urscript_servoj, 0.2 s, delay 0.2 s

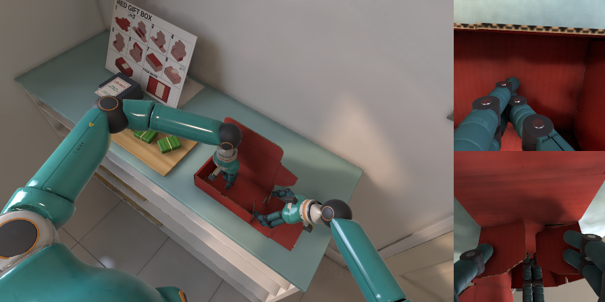R joints 84 58 -67 92 113 -53 -140, 531 -57 867, 0 66 -75, -100 1 0, 79, tips 0 -50 146, 12 46 147, -12 46 147. L joints 101 50 -81 90 91 -79 -28, 531 110 849, 0 -2 -100, 0 100 -2, 0, tips 0 -22 143, 12 -20 157, -12 -23 157. Torso joints 430. Base. Camera 158 -110 1645, 49 29 -82, 59 -80 7
servoj([1.4736, 1.0210, -1.1773, 1.6044, 1.9659, -0.9205, -2.4445]) # right
rq_move(96) # right
set_thumb([0.000, -0.050, 0.146]) # right
set_index([0.012, 0.046, 0.147]) # right
set_middle([-0.012, 0.046, 0.147]) # right
servoj([1.7604, 0.8640, -1.4109, 1.5654, 1.5830, -1.3845, -0.4888]) # left
rq_move(255) # left
set_thumb([0.000, -0.022, 0.143]) # left
set_index([0.012, -0.020, 0.157]) # left
set_middle([-0.012, -0.023, 0.157]) # left
set_torso([0.430])
set_base([0.000, 0.000, 0.0000])

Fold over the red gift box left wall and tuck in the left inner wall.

servoj([1.6129, 0.9166, -1.2827, 1.5865, 1.8496, -0.9499, -2.2590]) # right
rq_move(188) # right
set_thumb([0.000, -0.026, 0.144]) # right
set_index([0.012, 0.028, 0.145]) # right
set_middle([-0.012, 0.027, 0.145]) # right
servoj([1.7533, 0.8492, -1.4260, 1.5531, 1.5715, -1.3858, -0.4870]) # left
set_thumb([0.000, -0.037, 0.133]) # left
set_index([0.012, -0.009, 0.155]) # left
set_middle([-0.012, -0.015, 0.157]) # left
set_base([0.000, 0.000, -0.0002])
